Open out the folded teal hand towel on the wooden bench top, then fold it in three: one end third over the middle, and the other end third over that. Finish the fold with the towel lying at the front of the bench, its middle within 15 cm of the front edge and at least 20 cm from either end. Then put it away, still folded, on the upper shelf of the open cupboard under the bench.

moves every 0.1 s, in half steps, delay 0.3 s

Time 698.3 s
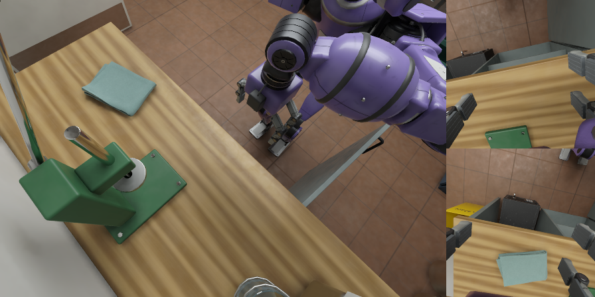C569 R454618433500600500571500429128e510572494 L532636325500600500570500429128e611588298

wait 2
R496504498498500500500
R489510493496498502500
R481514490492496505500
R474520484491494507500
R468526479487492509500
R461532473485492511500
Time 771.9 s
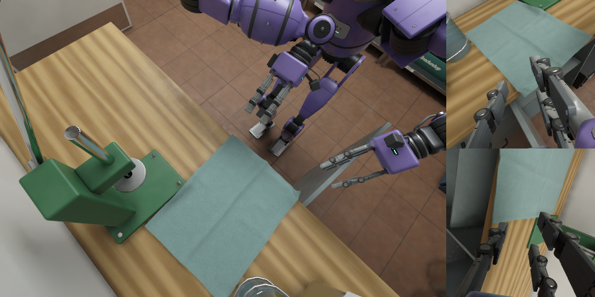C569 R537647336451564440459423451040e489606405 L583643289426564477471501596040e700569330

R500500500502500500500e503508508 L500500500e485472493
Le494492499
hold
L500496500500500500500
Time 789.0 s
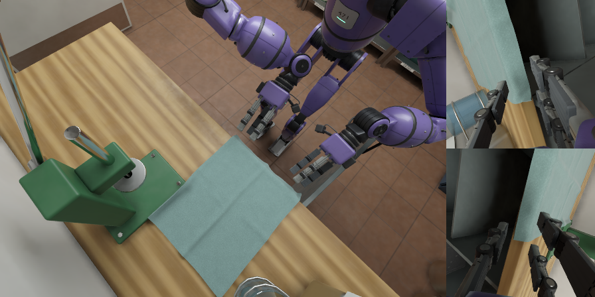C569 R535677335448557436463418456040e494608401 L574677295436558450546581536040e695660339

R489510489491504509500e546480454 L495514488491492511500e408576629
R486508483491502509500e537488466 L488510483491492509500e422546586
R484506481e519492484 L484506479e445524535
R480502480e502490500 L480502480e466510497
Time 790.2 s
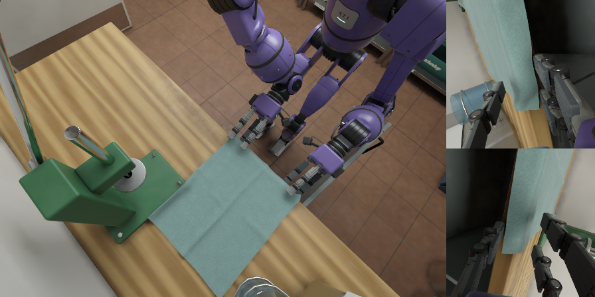C569 R527680327440541431473409469050e510591383 L567680286433544440533590529050e666689373

R504484504 L506484503
R507486505 L507486505
R505488506 L507488507
R502490504 L505490506
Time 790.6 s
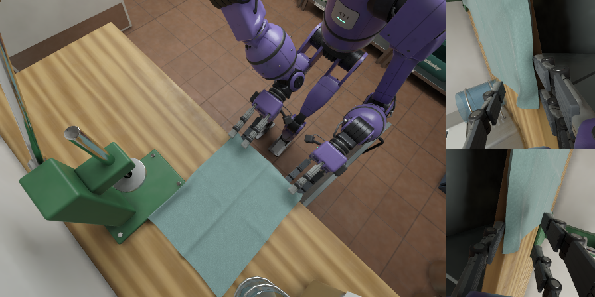C569 R527675327440541431473409469050e509587384 L568675287433544440533590529050e666689371

R500496500 L500494500
R498502496 L495500494
R493504493 L493504493
R493504493 L491506493
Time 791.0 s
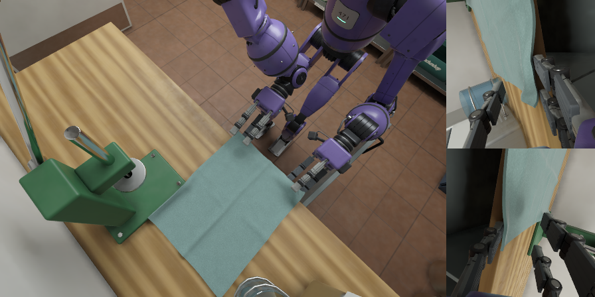C569 R528673328440541431473409469050e509586384 L569673288433544440533590529050e666689371

R493504495 L493504495
R496504496 L496504496
hold
hold
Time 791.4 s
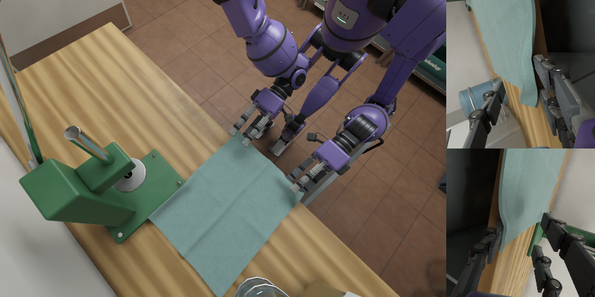C569 R527674327440541431473409469050e509586384 L567674286433544440533590529050e665689370

hold
R500498500498500500500 L500498500498500502500
R500496502496500502500 L502496502497502506500
R502494504494500505500 L505494506493504509500
R504492502494500505500e513500489 L507492507491504511500
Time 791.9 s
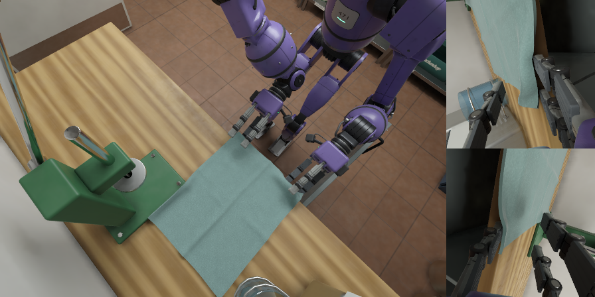C569 R527674327440541431473409469050e509587384 L567674286433544440533590529050e665689370

R502490502493500507500e515498487 L507492507491504513500
R502490502493500507500e519496484 L507492505491504513500
R500492502493502507500e524496480 L506492503489506513500e526494522
R500490500493502509500e526496479 L506492503489506513500e518496524
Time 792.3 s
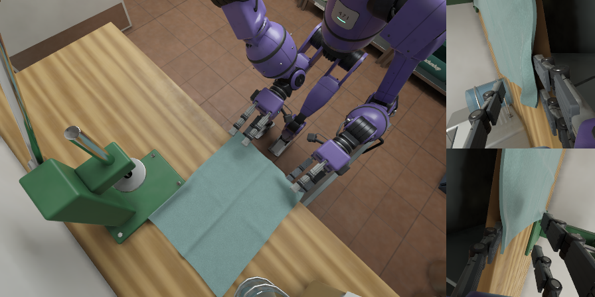C569 R527672327439536430476407473050e511587382 L568673287429536439527593524050e670688374

R498492498493500507500e519496486 L502494500493504509500e504500520
R498496496e509494493 L495496494495502507500
R493498495 L491498491e488504499
R493500493 L489500491e485506493
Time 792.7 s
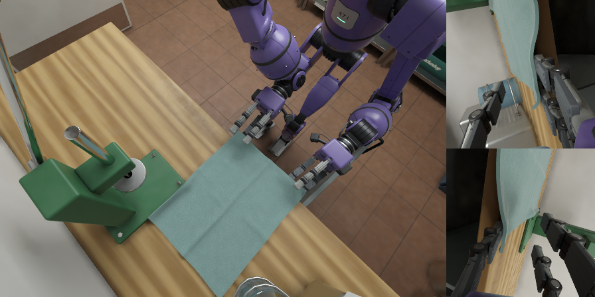C569 R527671327437530428480404478050e514586379 L569671288424526440520597516050e673687378

R493500493 L489498489e485504489
R493500495 L491500491
R493500495 L493500493
R496500496 L493500495
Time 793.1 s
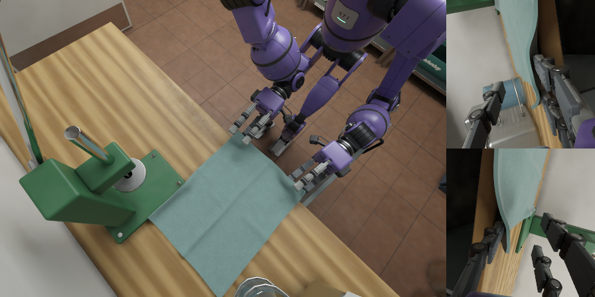C569 R526670326437528428482404479050e515585378 L567670286423522440517598514050e671688377

hold
hold
hold
hold
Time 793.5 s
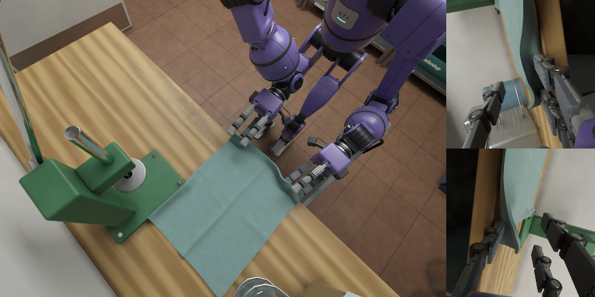C569 R525670325437528428481404479050e515585379 L566670285423522440517598514050e670688376

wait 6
R500500498502500498500 L500500498504500496500
R500500498506500495500 L498500498505502491500
R500498498511500491500 L498498500509502487500
R500500500515500489500e493464513 L500498500513500485500
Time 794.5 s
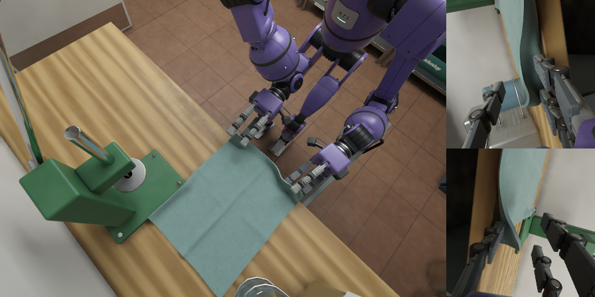C569 R525670325437528428481404479050e515585379 L566670285423523440518597514050e669689376

R498498500515498487500 L498498500512500483500
R500500498515498487500 L498500498512502481500
R498500498515498487500 L498498498514502481500
R498498498515498489500 L500498498514502483500
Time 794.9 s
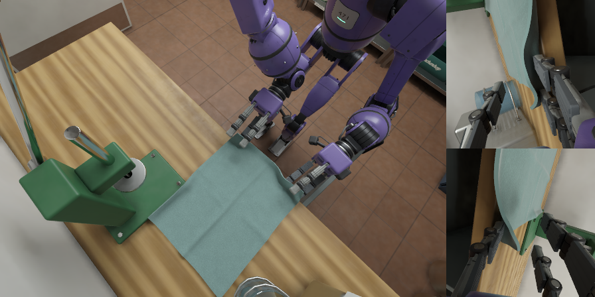C569 R525670325439538430475408471050e514580381 L566670285426534443527594521050e667688371

R500498498511500491500 L500498498511500487500
R502498500507500493500 L500500500507500489500
R500498500506500495500 L498500500
hold
